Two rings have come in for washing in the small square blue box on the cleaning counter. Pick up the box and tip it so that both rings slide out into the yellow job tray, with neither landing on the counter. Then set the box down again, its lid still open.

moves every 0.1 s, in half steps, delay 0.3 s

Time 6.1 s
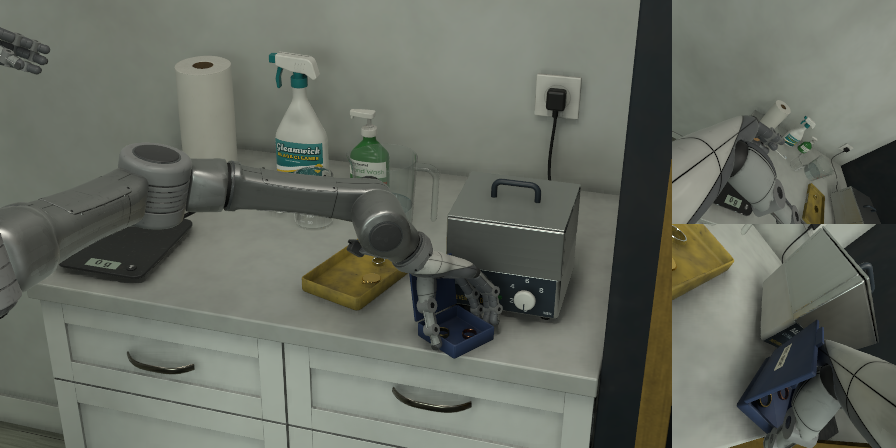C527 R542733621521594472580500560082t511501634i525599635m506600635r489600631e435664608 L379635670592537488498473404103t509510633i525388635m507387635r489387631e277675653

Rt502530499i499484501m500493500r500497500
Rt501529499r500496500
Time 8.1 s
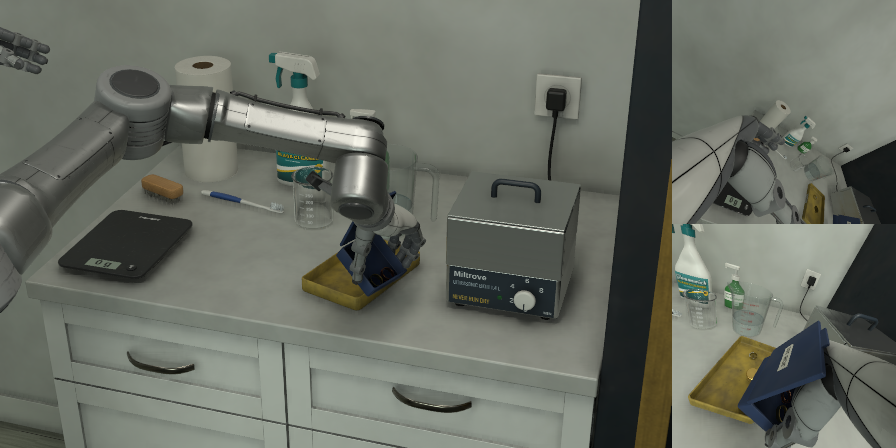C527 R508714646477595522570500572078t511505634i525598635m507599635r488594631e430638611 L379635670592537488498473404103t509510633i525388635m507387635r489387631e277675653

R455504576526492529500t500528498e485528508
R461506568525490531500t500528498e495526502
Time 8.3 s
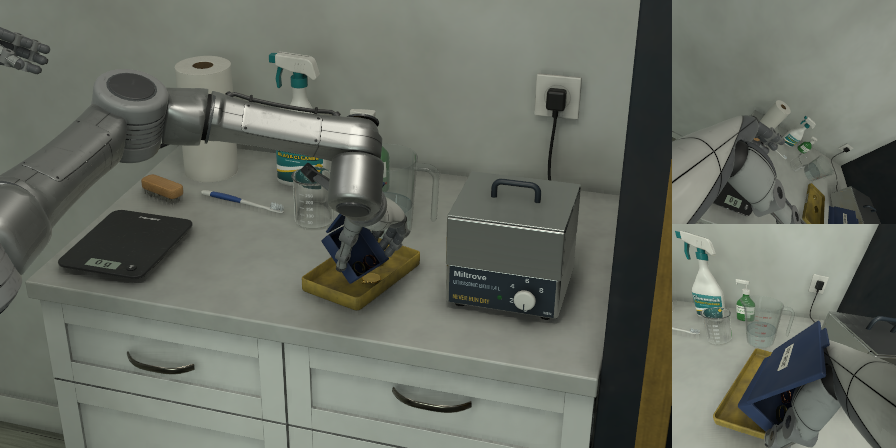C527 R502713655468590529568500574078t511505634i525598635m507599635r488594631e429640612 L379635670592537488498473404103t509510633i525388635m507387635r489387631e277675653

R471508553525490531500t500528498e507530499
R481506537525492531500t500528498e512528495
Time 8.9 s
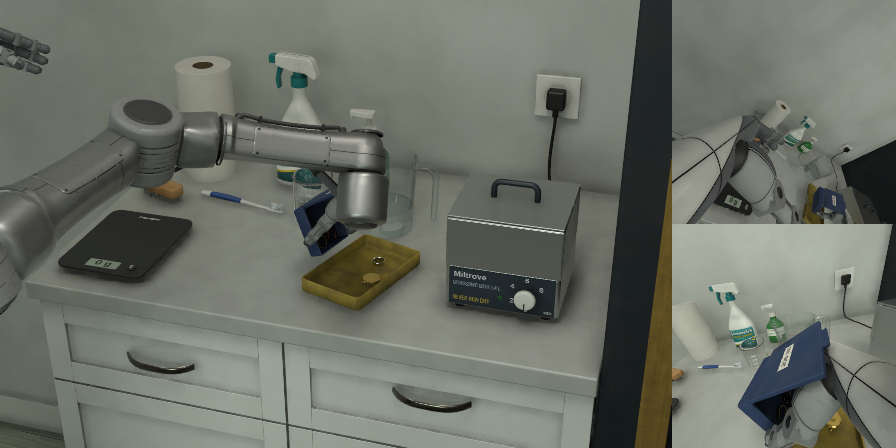C527 R491713672441567545561500580078t511505634i525598635m507599635r489594631e435649609 L379635670592537488498473404103t509510633i525388635m507387635r489387631e277675653

Rt499528498
Rt499528498
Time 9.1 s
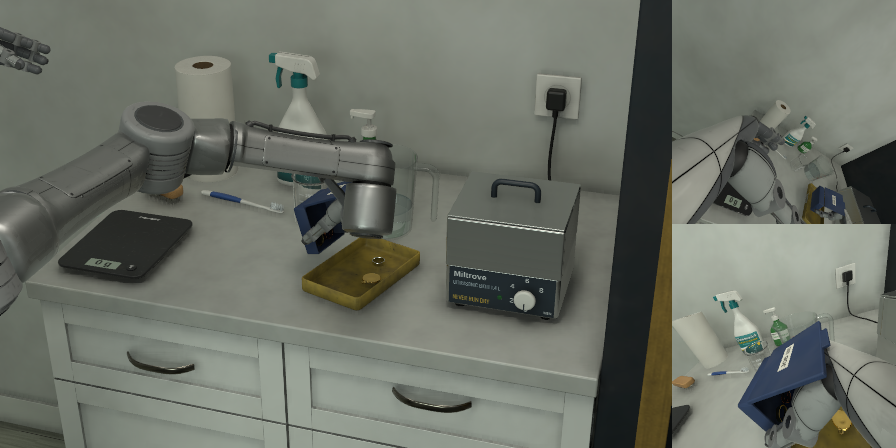C527 R491713672437562547560500580078t511505634i525598635m507599635r489594631e438650608 L379635670592537488498473404103t509510633i525388635m507387635r489387631e277675653

R503502499501500503500t499528498
R506502496506500510500t499528498e488508505
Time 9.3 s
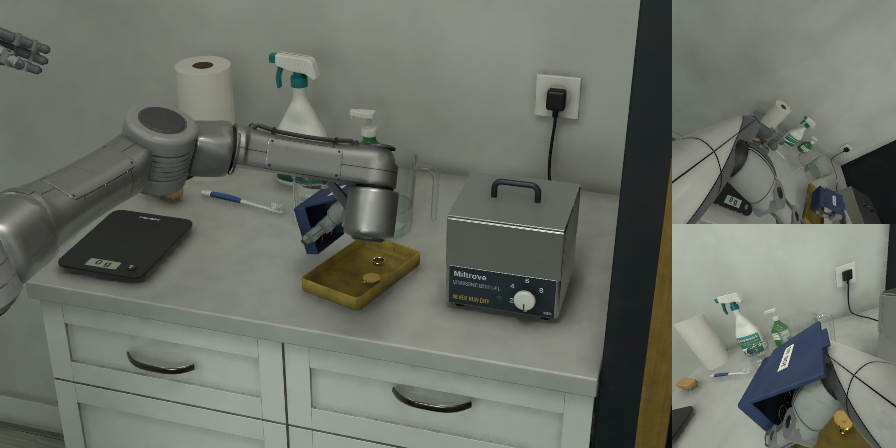C527 R491713672437562547560500580078t511505634i525598635m507599635r489594631e438650608 L379635670592537488498473404103t509510633i525388635m507387635r489387631e277675653

R510502494512500517500t499528498e497522501
R512502490518500522500t499528498e507526495
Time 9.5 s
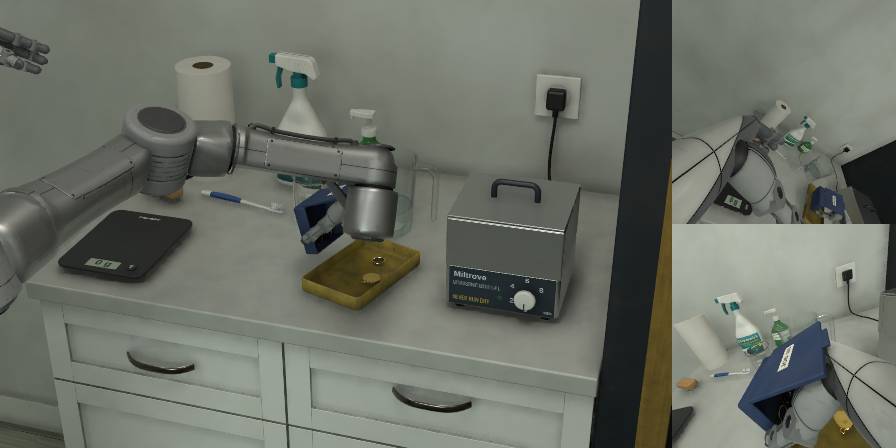C527 R491713672437561547560500580078t511505634i525598635m507599635r489594631e438650608 L379635670592537488498473404103t509510633i525388635m507387635r489387631e277675653

R513504488520500526500t499528498e516530490
R513502488521500529500t499528498e518524487
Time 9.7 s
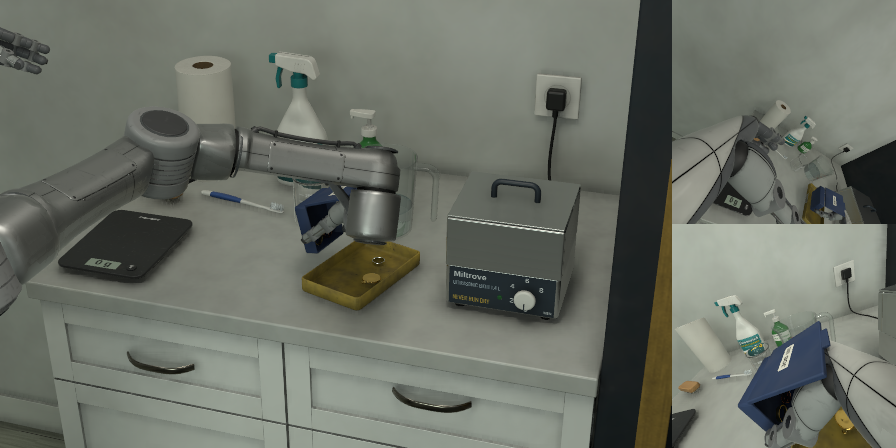C527 R492712672432554550560500580078t511505634i525598635m507599635r489594631e440653607 L379635670592537488498473404103t509510633i525388635m507387635r489387631e277675653

R513506488521500529500t499528498e515534488
R513504491524500528500t499528498e513534487
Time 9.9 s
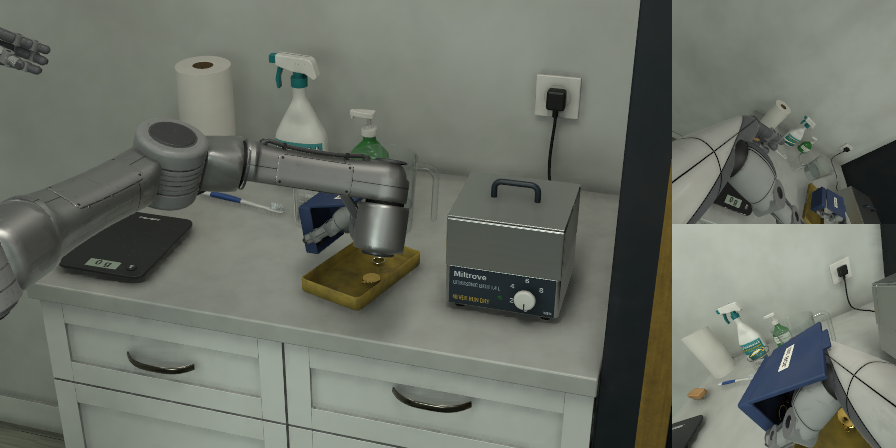C527 R492712672429546553560500580078t511505634i525598635m507599635r489594631e443656605 L379634670592537488498473404103t509510633i525388635m507387635r489387631e277675653

R512508490521500529500t499528498e511536488
R512508490521500529500t499528498e506536488
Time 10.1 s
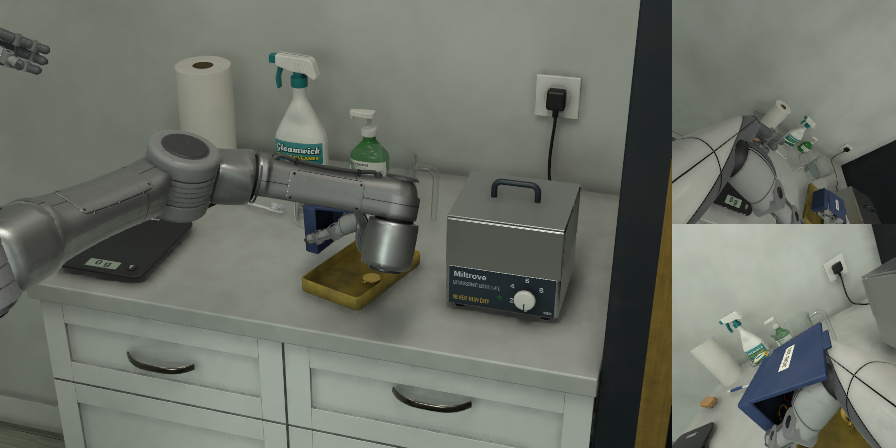C527 R493712671424535556559500580078t511505634i525598635m507599635r489594631e447660602 L379635670592537488498473404103t509510633i525388635m507387635r489387631e277675653

R512508490521502529500t499528498e505540489
R512508490519502525500t499528498e500534491
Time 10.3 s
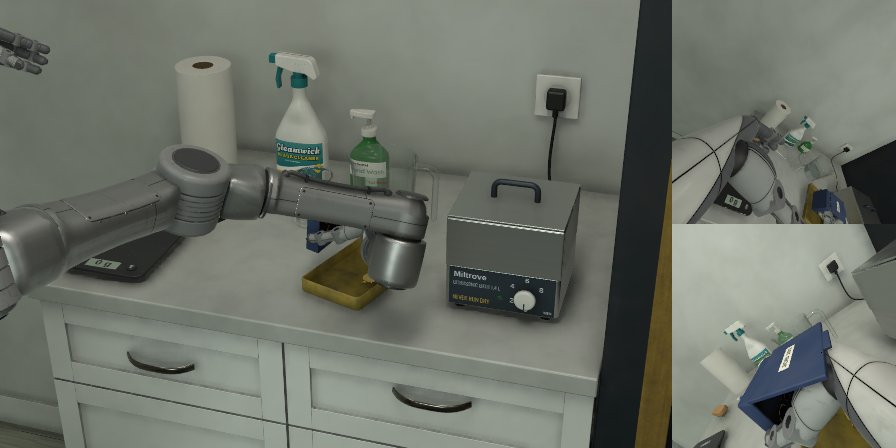C527 R494712670421522558559500581078t511505634i525598635m507599635r489594631e450665599 L379635670592537488498473404103t509510633i525388635m507387635r489387631e277675653

R509506491517502520500t499528498e497524496
R507506495512502515500t499528498e497516501
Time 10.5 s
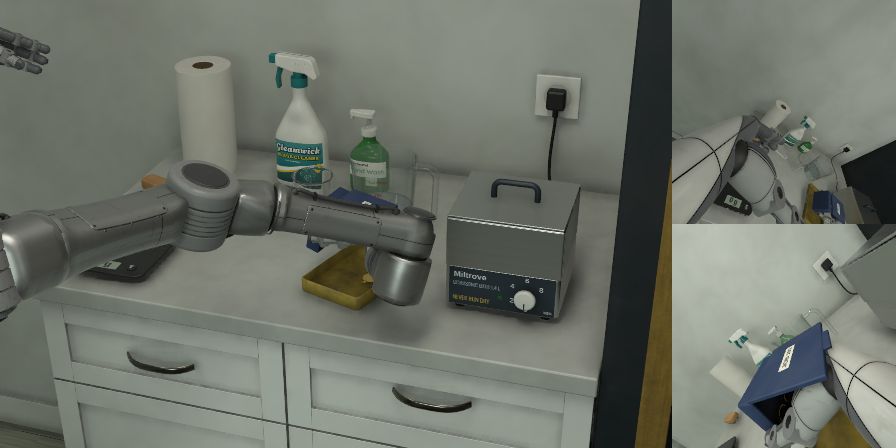C527 R495712669420510559559500581078t511505634i525598635m507599635r489594631e453670596 L379635670592537488498473404103t509510633i525388635m507387635r489387631e277675653

R506506496509500513500t498527498e492512503
R505504498505500507500t498527498
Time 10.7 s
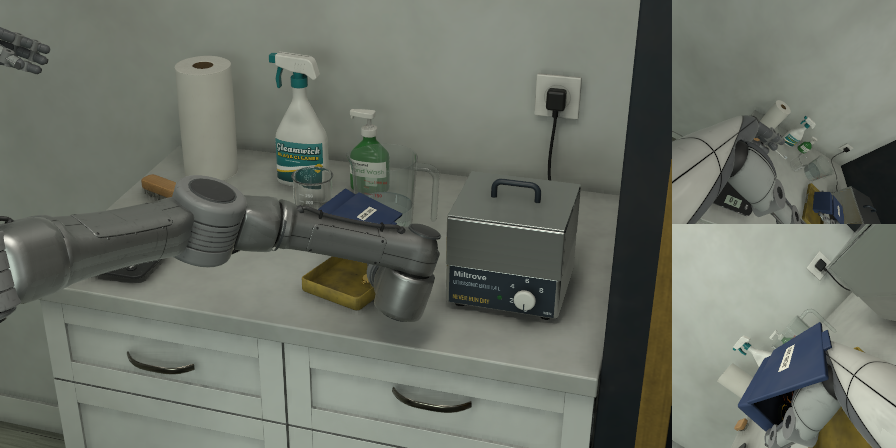C527 R496712669420501559559500580078t511505634i525598635m507599635r489594631e454673594 L379635670592537488498473404103t509510633i525388635m507387635r489387631e277675653

Rt498528498
Rt498528498
